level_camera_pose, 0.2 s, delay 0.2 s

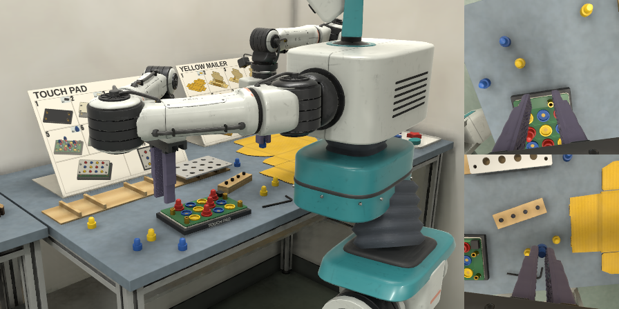R 84 392 1373, 0 100 1, 87 -1 50, 12. L -153 451 1119, 0 100 0, -61 0 79, 34. Base. Camera 1354, 0 30 95, 100 0 0
R521598593500600501587499550012 L462613530500600500439500579034 B500500500

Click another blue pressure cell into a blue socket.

R516601586500600500597500525000 L455614515500600500439500579034
